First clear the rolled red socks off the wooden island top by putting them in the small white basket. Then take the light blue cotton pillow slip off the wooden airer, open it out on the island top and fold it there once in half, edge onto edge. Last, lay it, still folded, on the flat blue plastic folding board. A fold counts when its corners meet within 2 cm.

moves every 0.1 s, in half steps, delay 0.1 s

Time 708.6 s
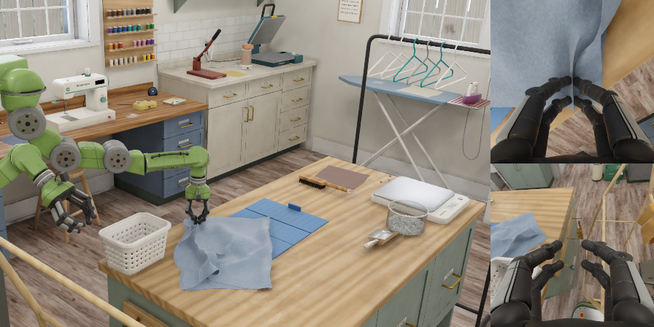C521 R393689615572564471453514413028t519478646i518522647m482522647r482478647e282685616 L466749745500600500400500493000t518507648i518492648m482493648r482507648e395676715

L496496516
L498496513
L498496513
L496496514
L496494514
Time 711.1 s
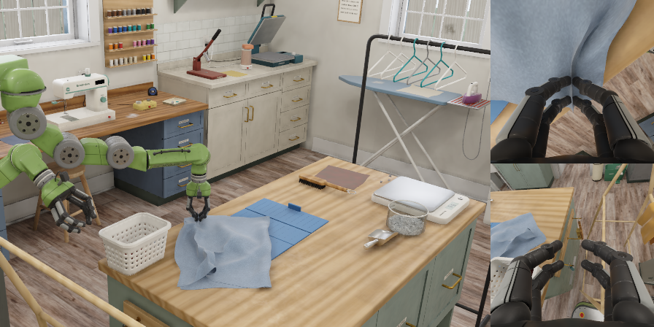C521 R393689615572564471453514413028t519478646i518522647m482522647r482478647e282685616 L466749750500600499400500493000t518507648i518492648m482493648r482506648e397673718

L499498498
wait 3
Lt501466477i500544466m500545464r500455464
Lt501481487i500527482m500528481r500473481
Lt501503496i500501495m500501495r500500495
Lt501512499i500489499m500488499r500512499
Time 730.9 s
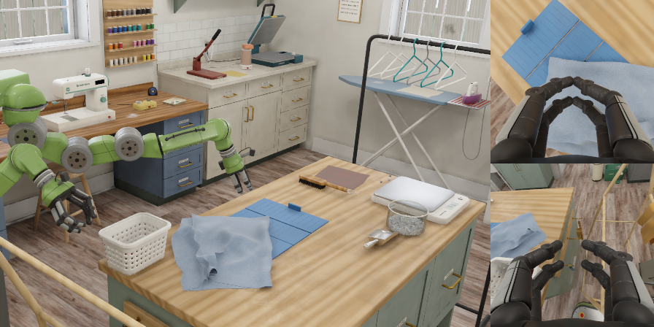C521 R393689615572564472453514413028t519478646i518522647m482522647r482478647e289696617 L509711730542590510507508401000t518508646i518495646m482495646r482508646e408664706

Re529530508 L496542499e502544499
Re529528508 L496542499r500497498e502542499
Re529526508 L496542499e502542499
Re528524509 L496540499e502542499
Re525522507 L496536499t500498499i500503499e502538499
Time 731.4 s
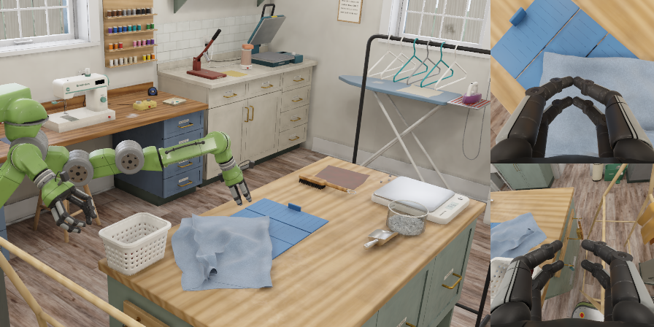C521 R393689615572564472453514413028t519478646i518522647m482522647r482478647e296704619 L510723730542590510507508401000t518508646i518495646m482495646r482508646e408675705

Re525520507 L494534500e502536499
Re523518506 L496532499e502532499
Re518514505 L496528501e502528501
R496500501e514510504 L496522501e502522501
Re511508503 L496516499e502516499
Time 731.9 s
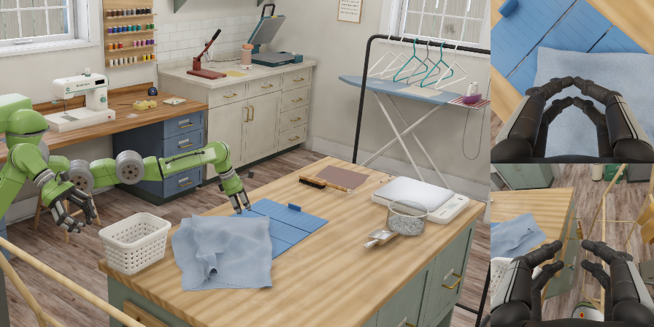C521 R393689615572564472453514413028t519478646i518522647m482522647r482478647e300708620 L509731730542590510507508401000t518508646i518495646m482495646r482508646e408684706

R496502499e509506503 L496510499e502512499
hold
hold
Lt500497499
hold
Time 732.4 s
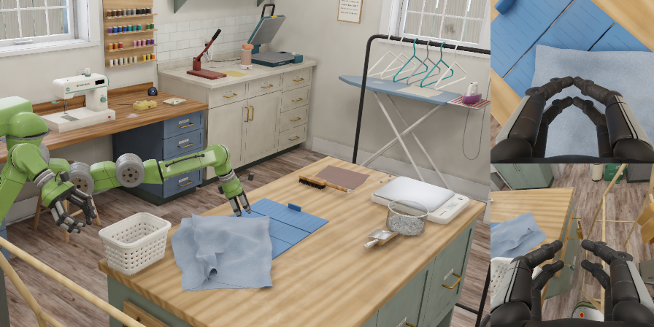C521 R393689615571564471453514413028t519478646i518522647m482522647r482478647e301709621 L509732730542590510507508401000t518508646i518495646m482495646r482508646e408685706

hold
L495516497
L495536497501500502500
L495550497
L497544497501500502500
L495540497
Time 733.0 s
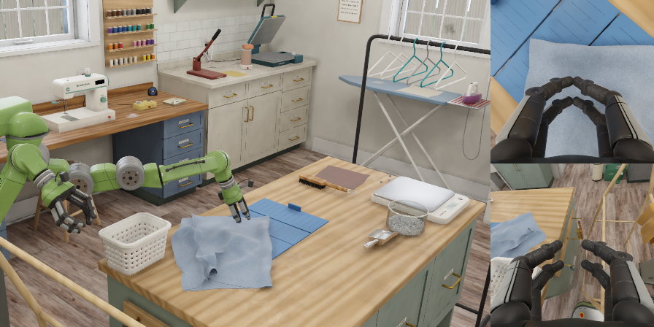C521 R393690615572564471453514413028t519478646i518522647m482522647r482478647e301709621 L509742730540591511507508401000t518507646i518494646m482495646r482508646e409689705

L496526499
L496520499
L496514499
L496514499
L496512499
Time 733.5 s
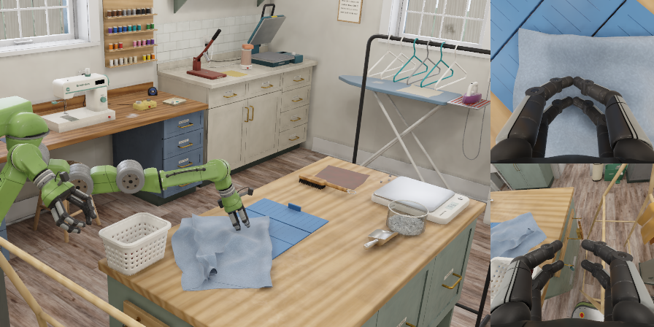C521 R393690615572564471453514413028t519478646i518522647m482522647r482478647e301709621 L509747730540591511507509401000t518507646i518494646m482495646r482508646e408691705

L496508499
Lt500486493i500520489m500520489r500480490
Lt500474484i500535474m500535475r500465476
R498498501 Lt500469478i500542464m500542465r500458466
Li500542465m500541466r500459467
Lr500459468
Lt500470480i500542466m500541467
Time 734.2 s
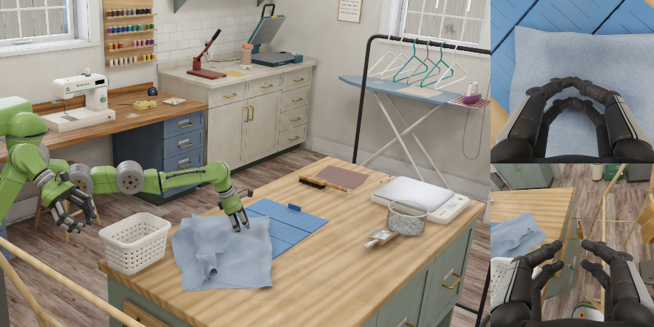C521 R393689615572564471453514413028t519478646i518522647m482522647r482478647e301709621 L509748729540591511507509401000t518505645i518496645m482497645r482506645e408692705

Lr500458468
L499500504501500498500m500542467
L505500511501500496500t500470480
L511500516502500491500m500542466
L511500517501498489500i500543465
L511500517501498489500r500457467
L513500517501500489500
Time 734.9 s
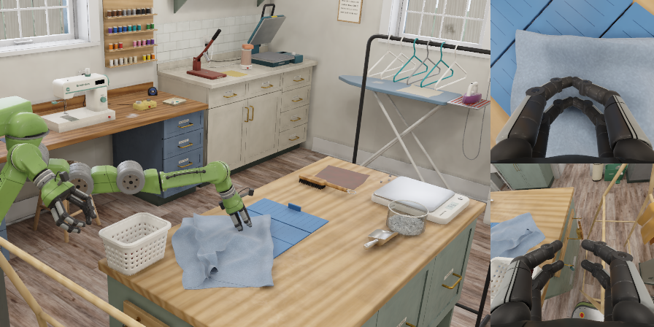C521 R393689615572564472453514413028t519478646i518522647m482522647r482478647e301709621 L512748733545588512508509401000t518504645i518496645m482497645r482506645e409693707

L513500517501500489500
L513500517501500489500
L511500517501498489500
L511500517503498489500
L508500514501500489500
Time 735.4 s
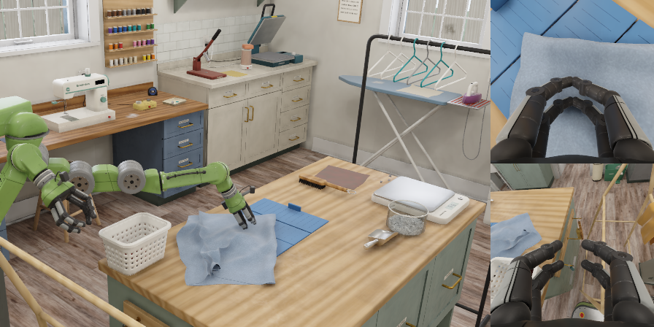C521 R393689615572564472453514413028t519478646i518522647m482522647r482478647e301709621 L516748737553584513510509401000t518504645i518496645m482497645r482506645e409693708

hold
hold
L498500499
hold
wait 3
L504500505503500495500
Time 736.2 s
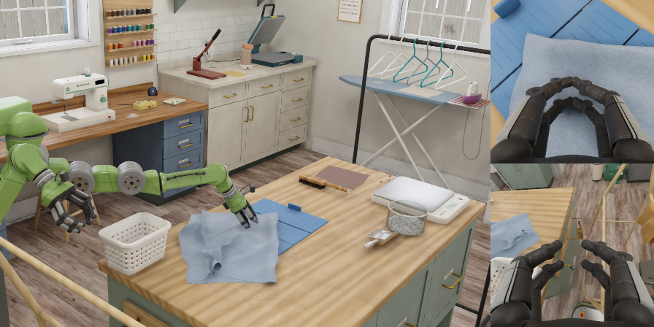C521 R393689615572564471453514413028t519478646i518522647m482522647r482478647e301709621 L518748738556582513510509401000t518504645i518496645m482497645r482506645e408694709

L509500510503500489500
L512500513502500487500
L510500514500500487500
L510500514500500487500
L510500514502500487500
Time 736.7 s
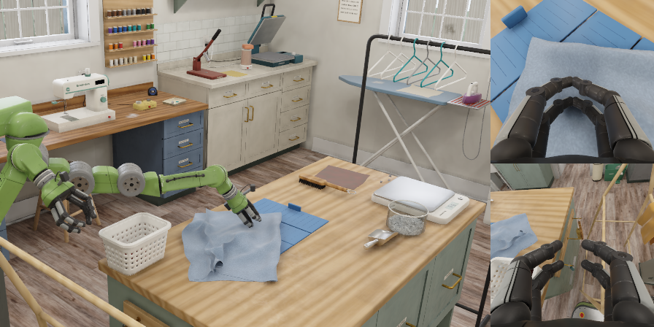C521 R393689615572564471453514413028t519478646i518522647m482522647r482478647e301709621 L521748741563576514511509401000t518504645i518496645m482497645r482506645e408697710

L513500515502500485500
L513500515502500485500
L512500513502500485500
L512500513504500484500
L512500513501500483500
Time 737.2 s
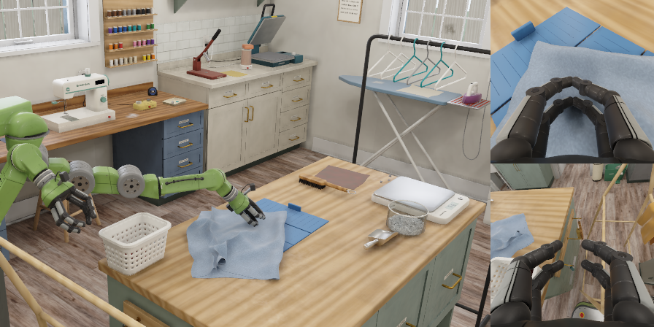C521 R393689615572564472453514413028t519478646i518522647m482522647r482478647e301709621 L526747745572567515512509401000t518504645i518496645m482497645r482506645e407699712

L512500513501500483500
L510500514503500482500
L510500514505500480500
L510500514504502478500
L510500512503502480500
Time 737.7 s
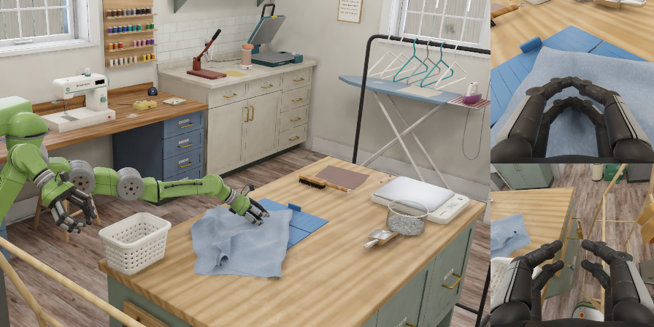C521 R393689615572564472453514413028t519478646i518522647m482522647r482478647e301709621 L530747749582555516513509401000t518504645i518496645m482497645r482506645e406702713

L505500509502500487500
hold
hold
hold
L495492497
L495484497
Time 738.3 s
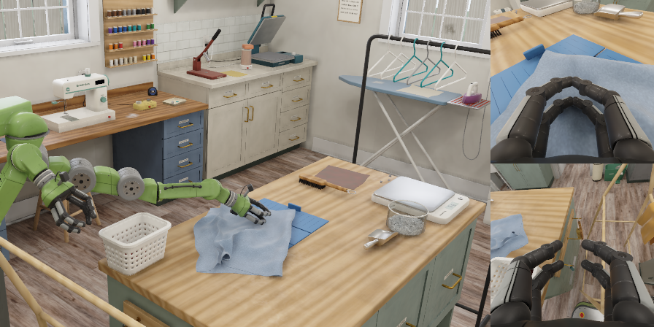C521 R393689615572564472453514413028t519478646i518522647m482522647r482478647e301709621 L531747750585550516514509401000t518504645i518496645m482497645r482506645e406702714

L495476497
L495468497498500501500
L486460487497500509500
L477446478497500520500i500542465m500541465r500458466
L470438469497500526500t500476484i500536473m500535473r500464474
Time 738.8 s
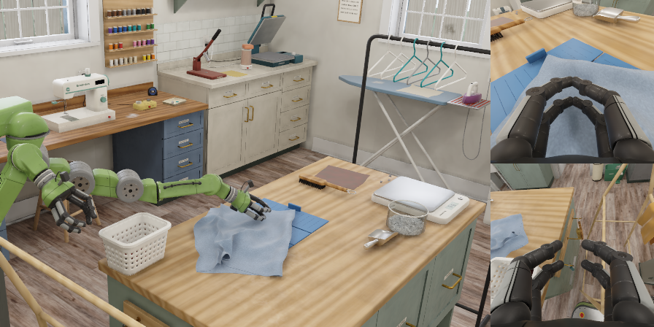C521 R393689615572564471453514413028t519478646i518522647m482522647r482478647e301709621 L530741748583554516513509401000t518504645i518496645m482497645r482506645e405704712

L468436470496500530500t500482489i500528482m500527482r500472482
L468436468497500532500t500489493i500520489m500518489r500481489
L468436463497502532500t500496497i500510495m500509495r500491495
L467440453497502532500t500501500i500501500m500501499r500499499e523434485
L467440445497504532500m500501499r500499499
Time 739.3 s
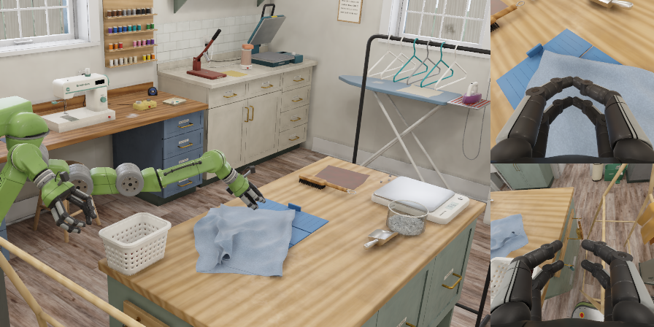C521 R393689615572564471453514413028t519478646i518522647m482522647r482478647e301709621 L522726740566573514510510401000t518507645i518496646m482496646r482507646e408692709

L467444437497506532500t500500499i500501499r500499499
L467444437497506532500t500499499
L470450442496504528500
Re502502501 L474458454497504524500e516424483
L481474470498502515500t500503501i500497502m500497501r500502501
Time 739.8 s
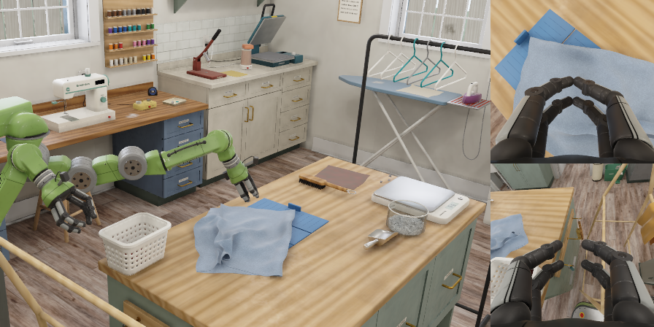C521 R393689615572564471453514413028t519478646i518522647m482522647r482478647e301709621 L515714725546588510504509401000t518508645i518495646m482495646r482508645e412673703

hold
Lt500502501
Li500500501m500500501r500500501
Lt500499500i500501499m500501500r500498500
Lt500498500i500502499m500502500
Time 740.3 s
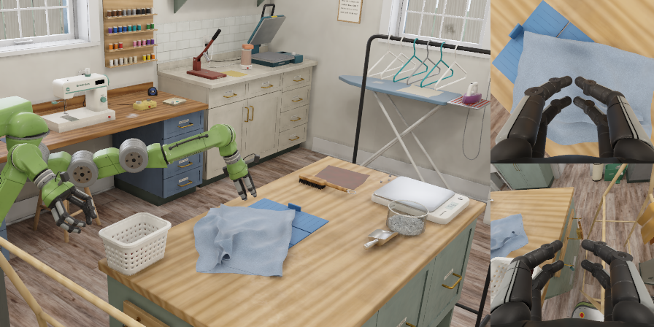C521 R393689615572564471453514413028t519478646i518522647m482522647r482478647e301709621 L514712723542590510503509400002t518511646i518492648m482492647r482509647e412670703

L493496498t500502500i500501499m500500499
Lt500490495i500518491m500517491r500484492
Lt500478487i500534477m500533478r500468478
Lt500470480i500541465m500541466r500459466
Lt500477485i500533475m500533475r500467475
Lt500484490i500525483m500525483r500475484
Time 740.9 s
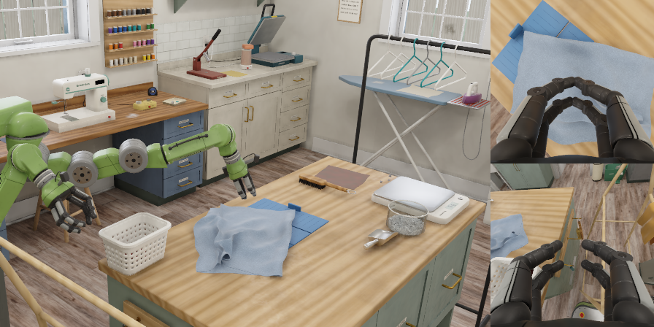C521 R393689615572564471453514413028t519478646i518522647m482522647r482478647e301709621 L513711723542590509503509400000t518508644i518498644m482496644r482506644e412671702

L491506511500498500500t500491495i500516491m500516491r500484491
L485522534499494498500t500498498i500506496m500506496r500494496
L478538554499492498500t500503501i500498501m500498500r500502500
L476546567499490498500t500503500i500497501m500498500
L475548570500490500500r500501500
L475548570502488499500t500495497i500507496m500507496r500493496
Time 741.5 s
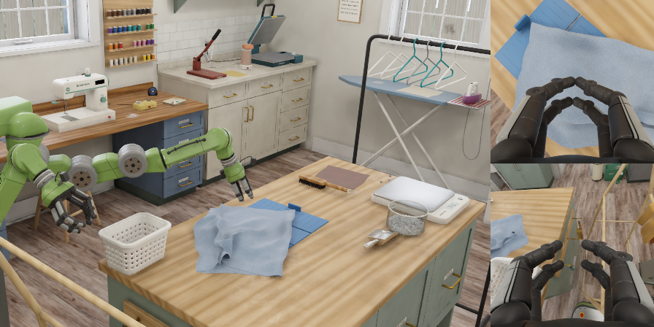C521 R393689615572564472453514413028t519478646i518522647m482522647r482478647e301709621 L510720734542590512509509401000t518512645i518496645m482494645r482508645e410679709

L476546567501488498500t500482490i500524483m500524484r500476484
L476548567501488498500t500472483i500536469m500536470r500463471
L480548558499490498500t500478487i500529477m500530478r500470478
L486550537t500486492i500521486m500521487r500479487
L492552521500496500500t500493496i500512493m500511494r500488494
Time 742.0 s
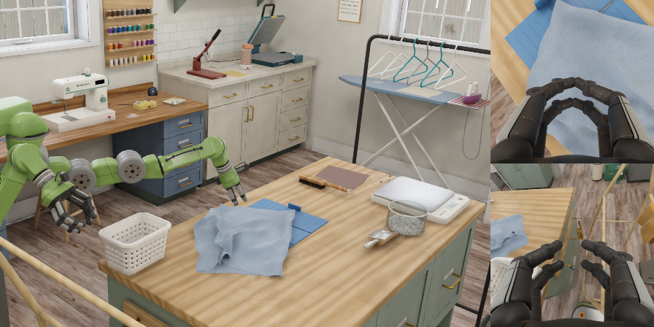C521 R393689615572564472453514413028t519478646i518522647m482522647r482478647e301709621 L505733751541590516518509402000t518508643i518499643m482496642r482506642e407687715

L494550514t500500499i500503499m500502499r500498499
L495542512502498499500t500505501i500495502m500495502r500505502
L496534507i500495502
L497524503e499514502
L494518502t500489495i500515491m500515492r500484492e499514502
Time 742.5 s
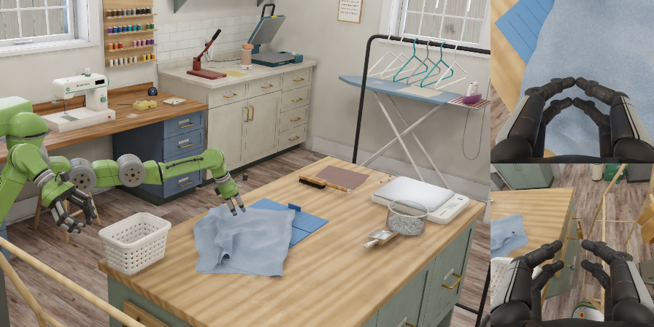C521 R393689615572564471453514413028t519478646i518522647m482522647r482478647e302710621 L505745754541590517520509402002t518513644i518495644m482492644r482510644e407691716

L496514499t500476487i500532477m500532478r500467478e498510501
L496512499t500471483i500538469m500537470r500462471
L500510500501500496500t500479488i500529479m500529479r500471480
L506502507502500491500t500486493i500521487m500520488r500480488
L511496509503500489500t500493497i500512494m500512494r500489494
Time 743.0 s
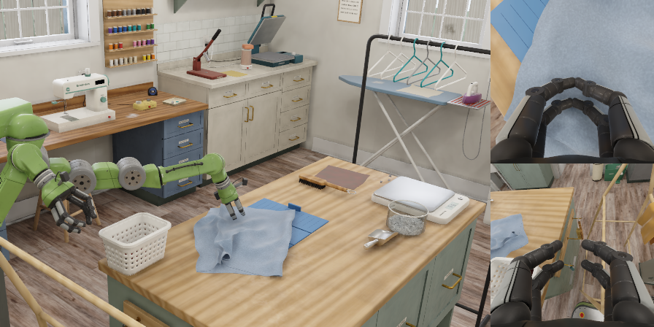C521 R393689615572564472453514413028t519478646i518522647m482522647r482478647e302710621 L506749755543589517520509402000t518508642i518499642m482496641r482506642e406694716

L514494513502500487500t500483490i500526482m500525483r500475483
L514496513502500485500t500474484i500535471m500535473r500465473
L514496513504502484500i500536471m500536473r500464473
L514498511504502486500t500473484i500536471r500463474
L515498510504500486500t500477486i500533475m500532477r500466477
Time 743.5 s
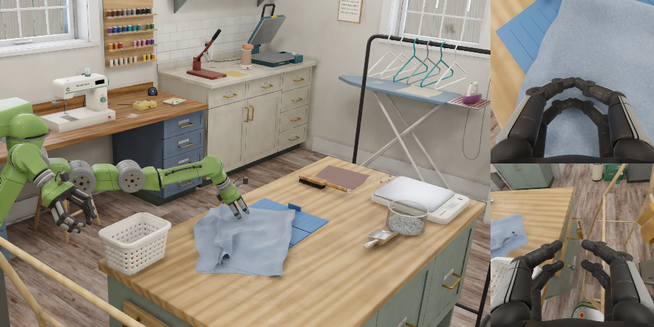C521 R393689615572564471453514413028t519478646i518522647m482522647r482478647e302710621 L511748758553583519520509403000t518508643i518499643m482497641r482506642e406697717

L515496510502500485500t500483490i500526482m500525484r500474484
L514496511502500487500t500481489i500528481m500527482r500472482
L507496510503500489500t500474483i500536470m500536472r500463472
Li500537470m500537472
Lt500473483r500462472
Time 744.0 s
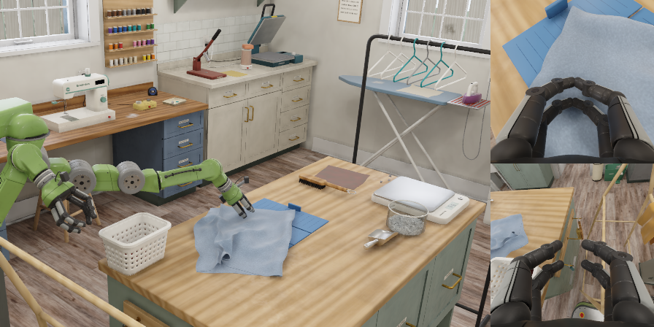C521 R393689615572564471453514413028t519478646i518522647m482522647r482478647e302710621 L515748761561577520521509403000t518508643i518498643m482496642r482506642e405699718

Lm500537472
Lt500473484i500538470m500538472
L498496499t500474484i500537471m500537472r500463472
Lt500480489i500530479m500530480r500470480
Lt500485493i500523486m500523487r500476487
Lt500475484i500536471m500536472r500463473
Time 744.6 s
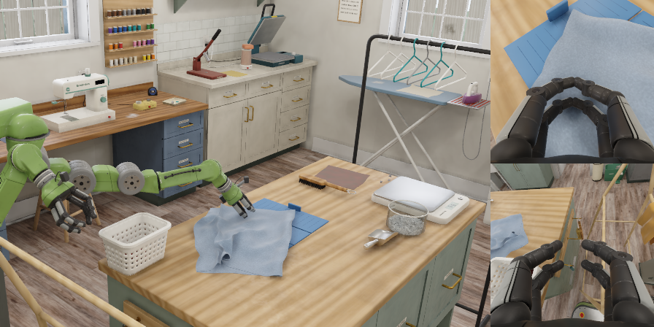C521 R393689615572564471453514413028t519478646i518522647m482522647r482478647e302710621 L515748761561576521521509403000t518508644i518498644m482497644r482506644e405698718

Lt500472482i500538469m500538470r500461470
L496492499
L496482499r500461470
L490474495499500502500i500538469m500538470
L483476491498500509500t500473482
L474482483496500516500t500478487i500531477m500531477r500468478
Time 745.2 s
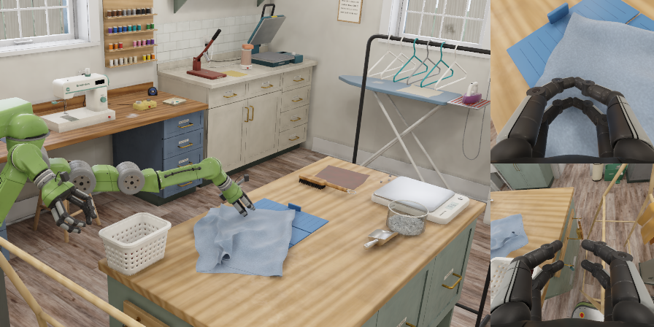C521 R393689615572564471453514413028t519478646i518522647m482522647r482478647e302710621 L514745760560577520521509403000t518508644i518498643m482497644r482506644e405697718

L465490479494498523500t500485491i500524485m500524485r500476485
L460496476495498526500t500491495i500515491m500515491r500484491
L459500474495500526500t500499498i500505497m500505497r500494497
L469502480495500520500t500504501i500497502m500497501r500502501
L482510489
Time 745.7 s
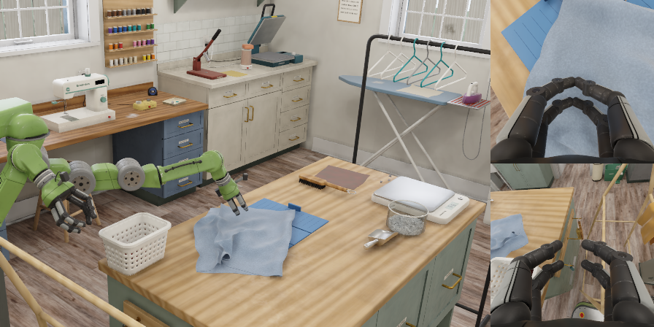C521 R393689615572564471453514413028t519478646i518522647m482522647r482478647e302710621 L506744755544588518520510402000t518510644i518498644m482495644r482507644e406692716

L493514496i500497501
L496516499t500494498i500507496m500507496r500493496
L496512499t500481490i500525483m500525484r500475484
L496512499t500472482i500537470m500537470r500463471
L496508499t500475484i500533473m500534474r500466474
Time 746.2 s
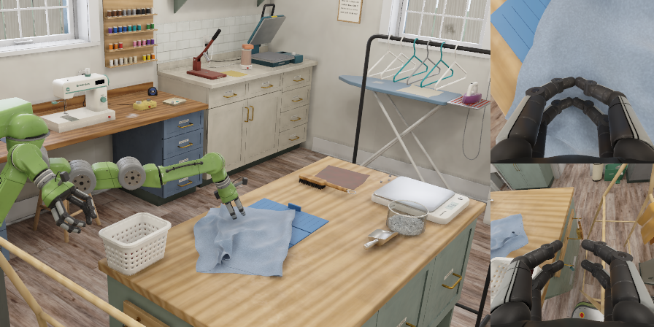C521 R393689615572564471453514413028t519478646i518522647m482522647r482478647e302710621 L505748754541590517520509402000t518509644i518499643m482496643r482506643e407693716

Lt500481490i500526482m500527483r500473483
L498498501499500498500t500473483i500536471m500536472r500463472
L504498505500500494500m500537472
L509498510501500489500t500472482r500462472
L511498509503500489500t500472483m500537472
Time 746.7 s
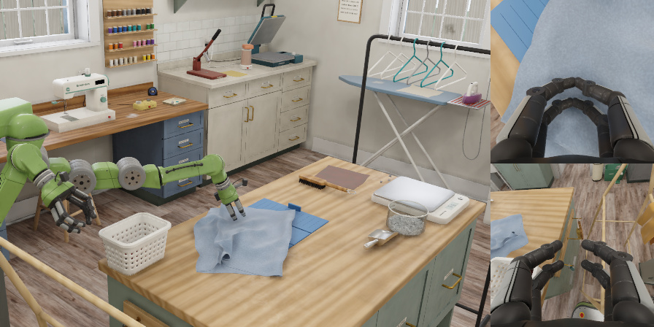C521 R393689615572564471453514413028t519478646i518522647m482522647r482478647e302710621 L506749755544588517520509402000t518508643i518499643m482497642r482506642e406694717

L511498509503500489500i500537470m500537471
L511498509503502489500m500538471r500461472
L509498508503502491500i500538470
Lr500461471
Lt500472482m500539470r500460470
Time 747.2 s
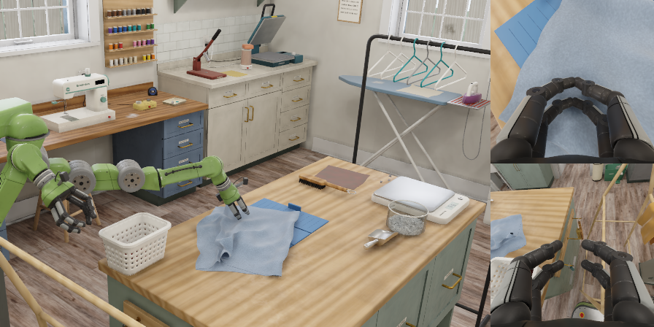C521 R393689615572564471453514413028t519478646i518522647m482522647r482478647e302710621 L510748758551584519520509403000t518508644i518499643m482496643r482505644e406696717

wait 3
Li500539469
hold
hold
Lt500471482
hold
L498500501499500498500
L504500505500500494500
L511500509501500489500
L514500513502500487500
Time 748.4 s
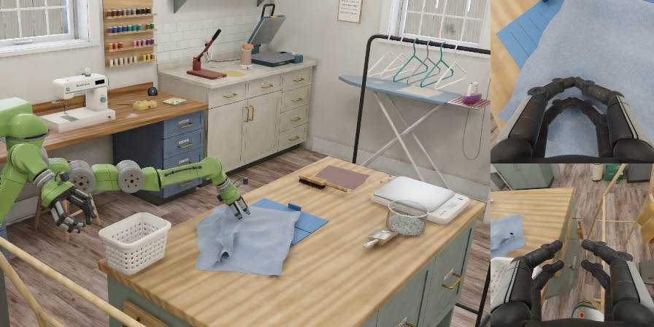C521 R393689615572564472453514413028t519478646i518522647m482522647r482478647e302710621 L511748758553582519520509403000t518508644i518499644m482496644r482505644e406696717

L516500512504500484500
L517500514504500484500
L517500514504500484500
L515500514505502482500
L514500513505502480500
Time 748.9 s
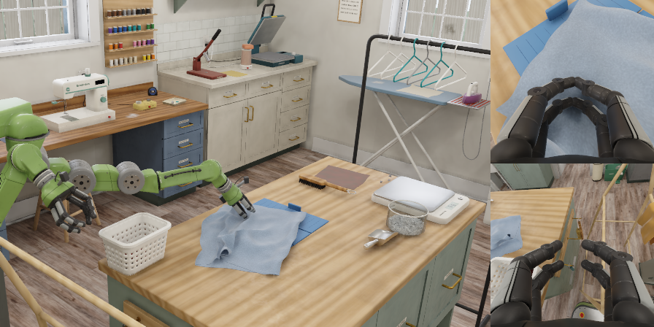C521 R393689615572564472453514413028t519478646i518522647m482522647r482478647e302710621 L516748761563574521521509403000t518508644i518499644m482496644r482505644e405699718

L514500513505502480500
L516500512505500480500
L517500514506500477500
L517500514507502475500
L515500514507502473500
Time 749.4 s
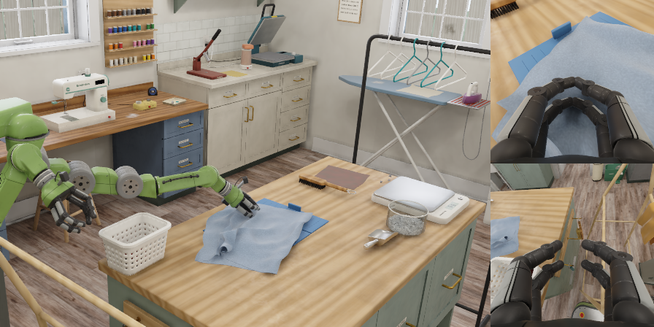C521 R393689615572564472453514413028t519478646i518522647m482522647r482478647e302710621 L521748765576561523522509403000t518508644i518499644m482496644r482505644e403704719

L512500513505502474500
L507500508503500482500
L501500504502500491500
hold
hold
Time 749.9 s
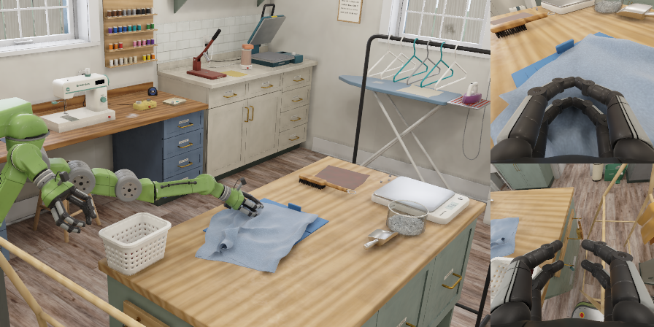C521 R393689615572564472453514413028t519478646i518522647m482522647r482478647e302710621 L525747767584549524522508403000t518508644i518499644m482496644r482505644e402706720

hold
L496492499
L496486499
L496478499
L496474499
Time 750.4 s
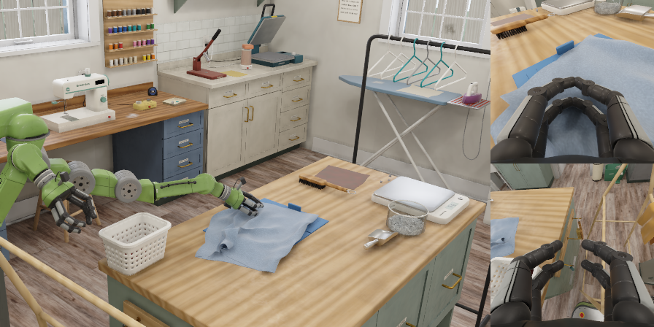C521 R394689615571564471453514413028t519478646i518522647m482522647r482478647e302710621 L525746767584549523522508403000t518508644i518499644m482496644r482505644e402707720

L495472497
L493470498501500502500
L484464496498498513500t500474484i500536472m500537473r500463473
L476450497495498524500t500480489i500528480m500529481r500471481
L469442494492496529500t500487493i500520488m500521488r500479488
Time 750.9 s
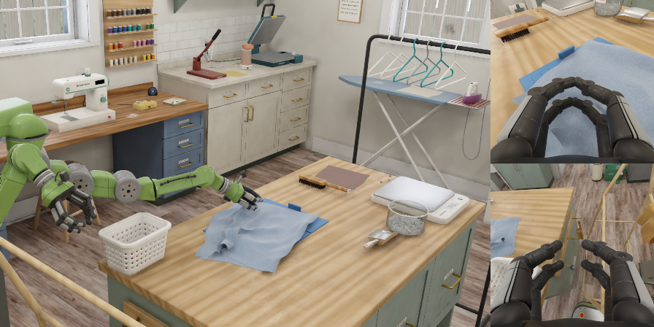C521 R393689615572564471453514413028t519478646i518522647m482522647r482478647e302710621 L522738767580556523522509403000t518508645i518499644m482496644r482505644e402705720

L465444494491496532500t500494496i500511494m500512494r500489494
L457448496491494534500t500501499i500501499m500502499r500499499
L448452499491494534500t500502500i500497501m500498500r500501500e512442507
L438458502492492536500r500501500e509448508
L434462503492492536500e509446508
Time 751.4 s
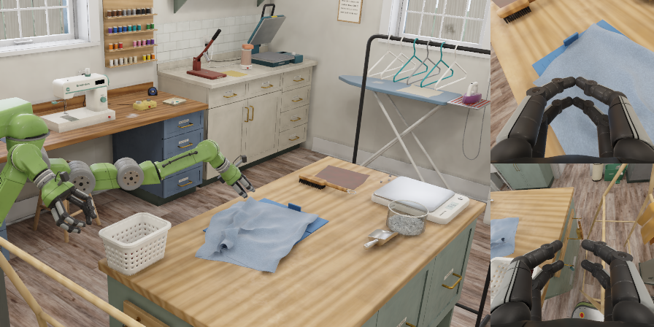C521 R393689615572564471453514413028t519478646i518522647m482522647r482478647e302710621 L511727766559577522525509403000t518512645i518497645m482494645r482508645e404693721

L438464502491494532500t500488494i500516490m500517490r500483490
L446472501491494528500t500476486i500531476m500532477r500468477
L465482500t500472481i500537468m500537469r500462469
L485490498498498507500t500479486i500529477m500530477r500470478
L493500498t500486491i500521486m500521486r500479486
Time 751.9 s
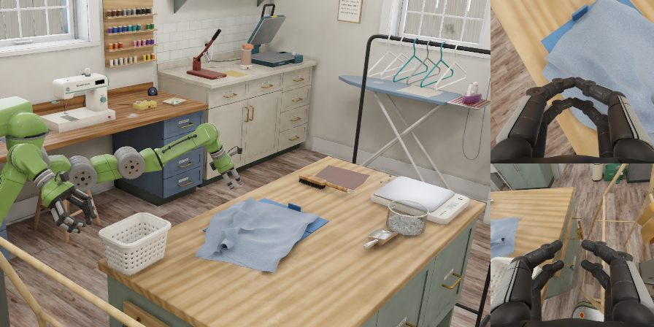C521 R393689615572564471453514413028t519478646i518522647m482522647r482478647e302710621 L500721767544588521527509404000t518508643i518499643m482496642r482506643e405685722

Lt500493496i500512493m500512493r500487493
Lt500500499i500503499m500503499r500497499
Lt500505502i500495503m500495502r500505502
hold
hold
